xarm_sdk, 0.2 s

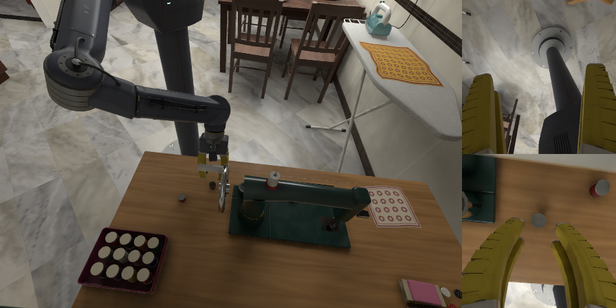R 574 -326 50, 22 -30 -93, -81 -58 0, 41. L 362 -49 493, 0 0 -100, -47 -88 0, 110. Camera 878 -619 698, -39 49 -78, 75 66 5
right.set_servo_cartesian([573.7, -326.2, 49.6, -179.8, -21.9, -54.6])
right.set_gripper_position(320)
left.set_servo_cartesian([362.1, -48.8, 493.4, 179.9, 0.0, -28.0])
left.set_gripper_position(849)

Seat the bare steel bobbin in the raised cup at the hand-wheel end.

right.set_servo_cartesian([581.0, -335.7, 41.6, -179.8, -21.9, -54.6])
right.set_gripper_position(244)
left.set_gripper_position(850)
